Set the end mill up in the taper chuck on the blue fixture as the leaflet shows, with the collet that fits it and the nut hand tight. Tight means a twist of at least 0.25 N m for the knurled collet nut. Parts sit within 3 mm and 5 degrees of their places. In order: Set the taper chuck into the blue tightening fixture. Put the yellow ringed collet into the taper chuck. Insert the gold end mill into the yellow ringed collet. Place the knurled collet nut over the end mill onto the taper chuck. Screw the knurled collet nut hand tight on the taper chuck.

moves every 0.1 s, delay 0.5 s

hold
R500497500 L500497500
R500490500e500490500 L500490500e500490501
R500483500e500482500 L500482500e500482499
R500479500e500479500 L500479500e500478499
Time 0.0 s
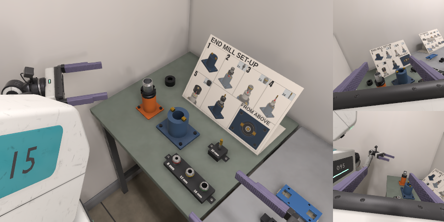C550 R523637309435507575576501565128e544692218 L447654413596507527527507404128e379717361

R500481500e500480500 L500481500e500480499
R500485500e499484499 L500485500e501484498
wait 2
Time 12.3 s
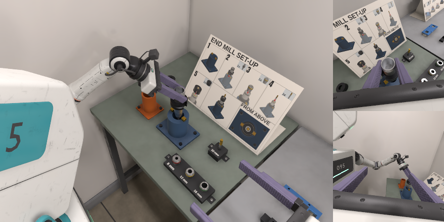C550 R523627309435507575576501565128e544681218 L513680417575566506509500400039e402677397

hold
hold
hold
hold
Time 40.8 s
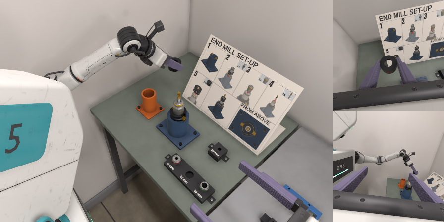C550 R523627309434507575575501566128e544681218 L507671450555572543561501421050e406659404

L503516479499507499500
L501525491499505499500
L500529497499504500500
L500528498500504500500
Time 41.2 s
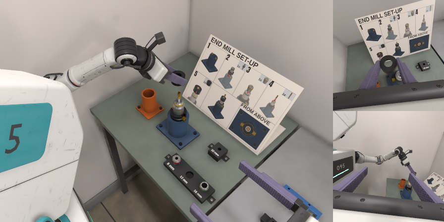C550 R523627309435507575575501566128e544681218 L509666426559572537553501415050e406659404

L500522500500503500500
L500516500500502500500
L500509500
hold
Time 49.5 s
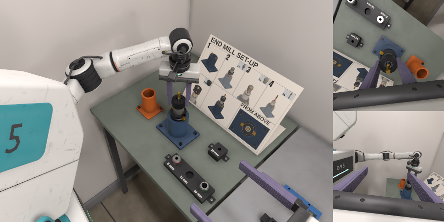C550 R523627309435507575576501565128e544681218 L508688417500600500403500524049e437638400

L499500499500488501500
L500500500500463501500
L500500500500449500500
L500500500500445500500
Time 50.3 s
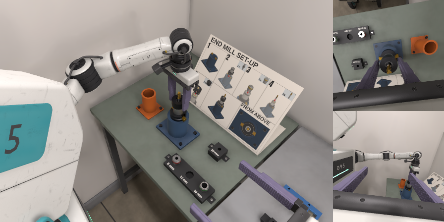C550 R523627309435507575576501565128e544681218 L508688417500600500427500568058e437638400

L500500500500446500500
L500500500500445500500
L500500500500445500500
L500501500500445500500
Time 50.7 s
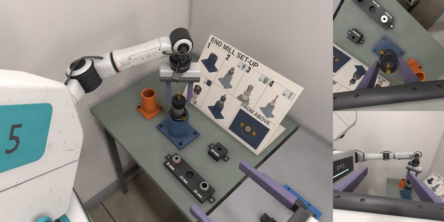C550 R523627309435507575576501565128e544681218 L508688417500600500400500491058e437638400

L500501500501445500500
L500500500501446500500
L500499500500446500500
L500500500500445500500e500497500
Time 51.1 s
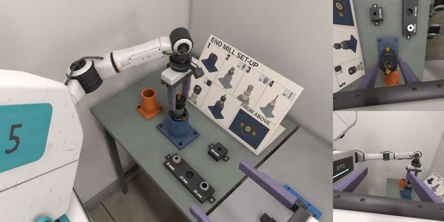C550 R523627309435507575576501565128e544681218 L508688417500600500439500421058e437639400

L500500500500445500500
L500500500501445499500
L500500500500445500500
L500500500500445500500
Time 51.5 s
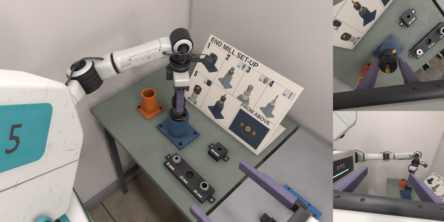C550 R523627309435507575576501565128e544681218 L508688417500600500518500402058e437639400

L500500500500446500500
L500500500500446500500
L500500500500445500500
L500500500500445500500
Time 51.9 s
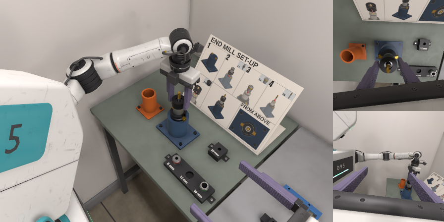C550 R523627309435507575576501566128e544681218 L508688417500600500585500447058e437639400

L500500500500445500500
L500500500500445500500
L500500499500459500460
L500500499500483500460
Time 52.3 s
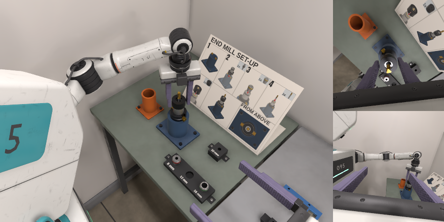C550 R523627309435507575576501566128e544681218 L508688417500600500596500527058e437640400

L500500500500498501460
L500500501500502501460
L499500500500501500490
L499500500500500500490
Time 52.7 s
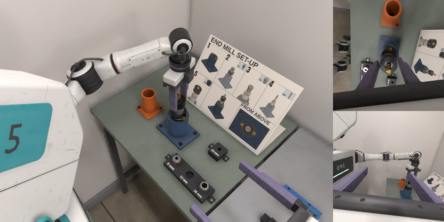C550 R523627309435507575576501565128e544681218 L508688417500600500546500589058e437640400

L500500500500500500490
hold
hold
hold
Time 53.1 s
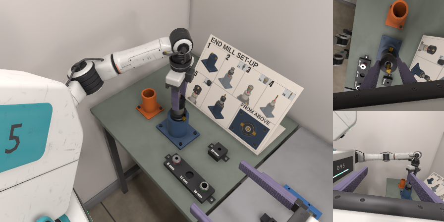C550 R523627309435507575576501565128e544681218 L508688417500600500540500592050e438640400

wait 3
L499500500500524500500
L499501500500547500500
L499501500500554500500
L500501500500555500500
L500501500500555500500
L500501500500555500500
L500501500500555500500
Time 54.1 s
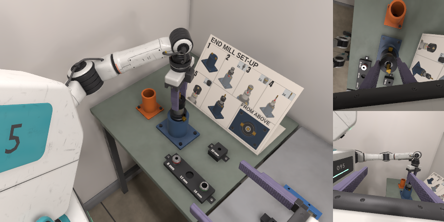C550 R523627309435507575576501565128e544681218 L508688417500600500553500585050e438640400

L500501500500555500500
L500501500500555501500
L500501500500555501500
L500501500500555500500
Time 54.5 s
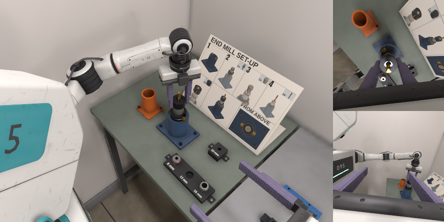C550 R523627309435507575576501566128e544681218 L508688417500600500598500518050e437640400

L500501500500555500500
L500501500500555500500
L500501500500555500500
L501501499500555500500
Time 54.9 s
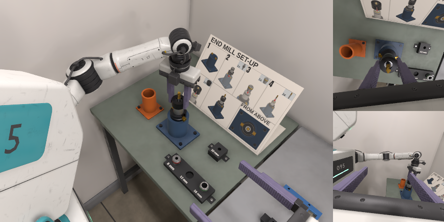C550 R523627309435507575576501566128e544681218 L508688417500600500579500439050e437639400

L501501499500555500500
L501501499500555500500
L500501499500555500500
L500501499500556500500
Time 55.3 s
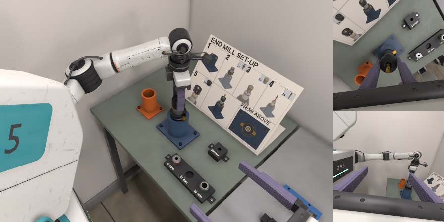C550 R523627309435507575576501565128e544681218 L508688417500600500508500400050e437639400

L500501499500556500500
L500501499500555500500
L500501499500555500500
L500501499500555500500
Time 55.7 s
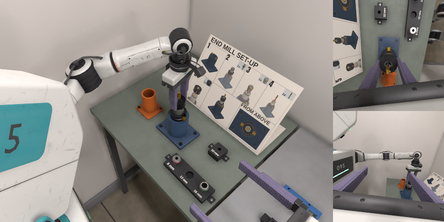C550 R523627309435507575576501566128e544681218 L508688417500600500431500427050e437638400

L500501499500555500500
L500501499500555500500
L500501499500551500510
L500500499500529500508
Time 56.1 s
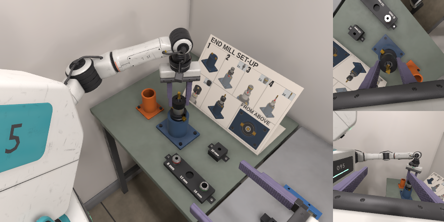C550 R523627309435507575576501565128e544681218 L508688417500600500400500503050e437638400

L499500499500502500500
L499500499500475500500
L500500500500454500500
L501500500500446500500
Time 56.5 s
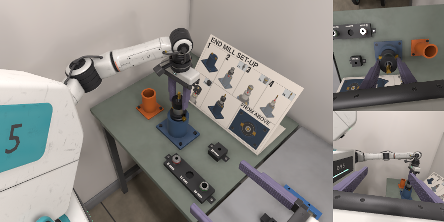C550 R523627309435507575576501565128e544681218 L508688417500600500435500576050e437638400

L501500500500445500500
L500500500500445500500
L500500500500445500500
L500500500500446500500
